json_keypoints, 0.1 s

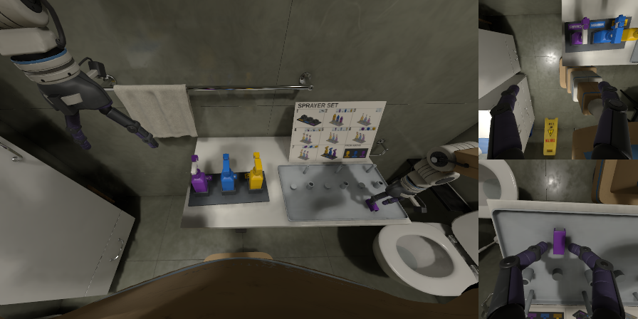R 329 -590 55, 0 0 -100, 2 100 0, 33, tips 0 -25 146, 0 24 146. L 342 255 426, 0 0 -100, 0 -100 0, 126, tips 0 75 146, 0 -74 147. Base. Camera 90 -5 685, 61 -2 -79, -3 -100 0
{"right": {"points": [329.5, -590.7, 174.9, 328.9, -616.8, 54.8, 329.7, -564.2, 55.0], "thumb": [0.0, -25.4, 146.3], "index": [0.0, 23.8, 146.2]}, "left": {"points": [342.3, 255.1, 546.3, 342.1, 182.4, 426.1, 342.1, 328.5, 426.5], "thumb": [0.0, 74.6, 146.0], "index": [0.0, -74.1, 146.5]}, "base": [0.0, 0.0, 0.000]}

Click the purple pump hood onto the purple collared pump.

{"right": {"points": [334.3, -587.0, 153.8, 334.5, -612.9, 33.8, 335.3, -560.5, 33.9], "thumb": [0.0, -25.5, 146.3], "index": [0.0, 23.9, 146.1]}, "left": {"points": [342.7, 255.3, 546.1, 342.5, 182.5, 426.0, 342.5, 328.6, 426.2]}}
